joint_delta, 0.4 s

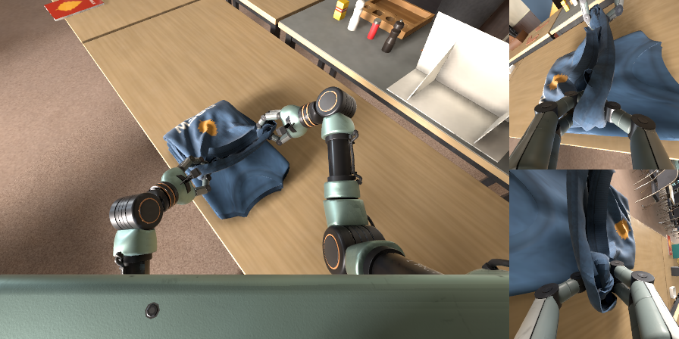R joints 21 -8 89 34 -91 -39, 574 -31 913, 24 67 -70, 59 47 65, 1, tips 0 -6 142, 12 11 145, -12 12 146. L joints -25 -7 133 23 -61 17, 441 137 912, 72 -36 -59, -68 -54 -50, 7, tips 0 11 144, 12 -12 146, -12 -12 147. Torso joints 737. Base. Head 0 60. Camera 119 0 1481, 50 0 -87, 0 -100 0

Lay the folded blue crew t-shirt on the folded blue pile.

R469511519506512486499t500518489i500483492m500482492 L464509478563563452493t500490496i500508497m500510496 B500500500 E500500
